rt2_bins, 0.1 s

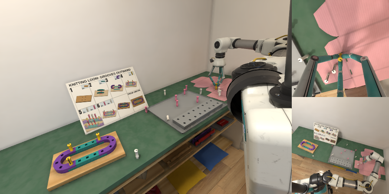R 198 -789 847, 0 0 -100, -97 -26 0, 8, tips 0 -11 199, 9 5 199, -8 5 199. Base. Camera 159 288 1271, 48 -76 -44, -87 -49 -11

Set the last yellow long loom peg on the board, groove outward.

0 128 128 133 128 128 128 255 128 128 128 128 128 128 128 128 128 128 128 128
